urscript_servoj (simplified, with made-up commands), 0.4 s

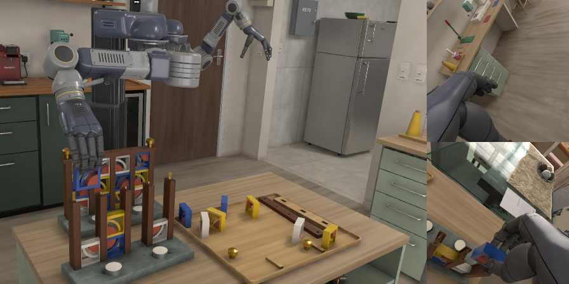R joints 63 92 87 79 -57 -97 -93, 72 -702 273, -2 3 -100, 70 -72 -4, 15, tips 16 34 124, 23 64 125, 4 64 123, -12 78 121, -25 84 109. L joints 70 83 -35 99 75 -110 16, 430 382 444, 0 0 -100, -100 0 0, 96, tips 15 12 123, 21 -106 124, 4 -106 125, -13 -107 122, -28 -104 102. Torso joints 608. Base. Camera 402 -1561 604, -6 96 -28, 99 9 7
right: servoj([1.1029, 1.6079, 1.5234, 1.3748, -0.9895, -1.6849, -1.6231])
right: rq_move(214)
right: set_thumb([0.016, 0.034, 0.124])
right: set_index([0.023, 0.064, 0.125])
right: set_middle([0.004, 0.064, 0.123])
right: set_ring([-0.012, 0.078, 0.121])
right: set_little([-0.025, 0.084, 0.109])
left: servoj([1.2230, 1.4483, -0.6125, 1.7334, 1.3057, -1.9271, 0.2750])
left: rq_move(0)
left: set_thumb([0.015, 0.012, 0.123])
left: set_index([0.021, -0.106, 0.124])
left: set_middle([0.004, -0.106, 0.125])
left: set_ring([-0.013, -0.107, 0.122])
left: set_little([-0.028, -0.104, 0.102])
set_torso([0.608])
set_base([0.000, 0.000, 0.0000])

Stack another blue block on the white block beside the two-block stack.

right: servoj([1.1105, 1.5901, 1.5417, 1.3700, -0.9677, -1.6848, -1.6433])
right: rq_move(253)
right: set_thumb([0.016, 0.048, 0.120])
right: set_index([0.022, 0.058, 0.123])
right: set_middle([0.004, 0.059, 0.121])
set_base([0.000, 0.000, 0.0001])
